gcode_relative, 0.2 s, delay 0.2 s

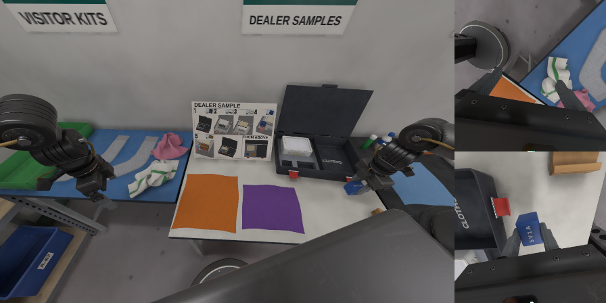R 267 -619 102, 1 0 -100, -97 26 -1, 39. L 469 270 202, 0 0 -100, 99 17 0, 110. Base. Head -17 48. Camera 125 -23 665, 64 -20 -75, -29 -96 0

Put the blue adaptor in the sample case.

T1 G91 G1 X3.9 Y2.8 Z4.2 A0.0 B0.0 C0.0 S29.6
